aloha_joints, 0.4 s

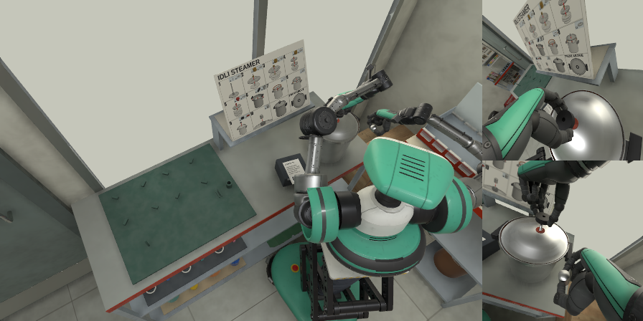R joints 78 70 -56 127 81 -68 41, 453 -146 206, -9 24 -97, 94 34 0, 8, tips 17 30 106, 18 63 108, 6 45 63, -10 43 56, -22 42 51. L joints 127 -4 -108 63 101 -115 139, 519 -6 260, 1 -2 -100, -13 -99 2, 36, tips 15 -20 125, 24 -71 125, 6 -71 125, -10 -43 56, -22 -42 51. Torso joints 231. Base. Camera -326 471 1252, 54 -4 -84, -7 -100 0
[2.209, -0.072, -1.894, 1.095, 1.770, -2.004, 2.432, 0.37, 0.015, -0.020, 0.125, 0.024, -0.071, 0.125, 0.006, -0.071, 0.125, -0.010, -0.043, 0.056, -0.022, -0.042, 0.051, 1.355, 1.213, -0.986, 2.211, 1.422, -1.182, 0.724, 0.08, 0.017, 0.030, 0.106, 0.018, 0.063, 0.108, 0.006, 0.045, 0.063, -0.010, 0.043, 0.056, -0.022, 0.042, 0.051, 0.231, 0.000, 0.000, 0.000]

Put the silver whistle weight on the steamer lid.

[2.168, -0.059, -1.864, 1.116, 1.727, -2.009, 2.456, 0.20, 0.017, -0.047, 0.117, 0.022, -0.058, 0.122, 0.006, -0.058, 0.121, -0.010, -0.042, 0.057, -0.021, -0.041, 0.052, 1.358, 1.213, -0.984, 2.211, 1.424, -1.185, 0.724, 0.00, 0.017, 0.034, 0.105, 0.019, 0.057, 0.105, 0.006, 0.044, 0.063, -0.010, 0.043, 0.055, -0.022, 0.042, 0.052, 0.231, 0.000, 0.000, 0.000]
